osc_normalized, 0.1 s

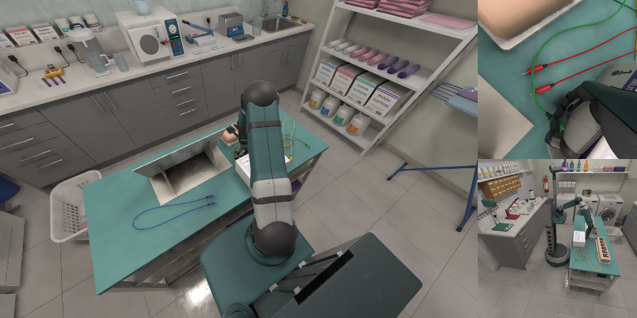R 493 -155 32, -21 65 -73, 0 -74 -67, 0, tips 18 35 107, 20 55 108, 7 45 62. Base. Head -31 53. Camera 4 135 812, 52 -31 -80, -51 -86 0

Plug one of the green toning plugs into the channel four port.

[-0.012, -0.004, 0.005, 0.000, 0.000, 0.000, 1.00, 0.000, 0.000, 0.000, 0.000, 0.000, 0.000, 0.000, 0.000, 0.000, 0.000, 0.000, 0.000, 0.000, 0.000]
